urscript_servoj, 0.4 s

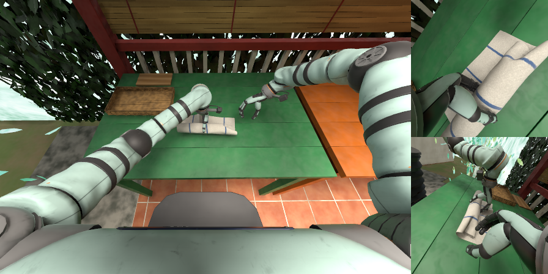R joints 96 42 -138 60 -149 -71 -65, 509 -198 110, -40 8 -91, 27 96 -4, 34, tips 13 16 104, 17 62 105, 4 63 105. L joints 56 7 -41 60 70 -108 74, 500 5 35, -51 5 -86, -86 9 51, 59, tips 14 -6 105, 18 -79 107, 3 -75 106. Torso joints 294. Base. Head 0 55. Camera 103 -2 607, 51 0 -86, 0 -100 0
servoj([1.6801, 0.7248, -2.4059, 1.0439, -2.6087, -1.2380, -1.1421]) # right
rq_move(148) # right
set_thumb([0.013, 0.016, 0.104]) # right
set_index([0.017, 0.062, 0.105]) # right
set_middle([0.004, 0.063, 0.105]) # right
servoj([0.9796, 0.1193, -0.7149, 1.0489, 1.2151, -1.8845, 1.2994]) # left
rq_move(68) # left
set_thumb([0.014, -0.006, 0.105]) # left
set_index([0.018, -0.079, 0.107]) # left
set_middle([0.003, -0.075, 0.106]) # left
set_torso([0.294])
set_base([0.000, 0.000, 0.0000])
set_head([-0.0001, 0.9585])

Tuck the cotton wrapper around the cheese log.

servoj([1.6798, 0.7253, -2.4060, 1.0457, -2.6090, -1.2362, -1.1437]) # right
rq_move(147) # right
set_thumb([0.013, 0.015, 0.104]) # right
servoj([0.8975, 0.1993, -0.7993, 1.2934, 1.0547, -1.8070, 1.4338]) # left
rq_move(0) # left
set_thumb([0.013, 0.010, 0.104]) # left
set_index([0.018, -0.088, 0.104]) # left
set_middle([0.003, -0.088, 0.105]) # left
set_head([-0.0012, 0.9585])
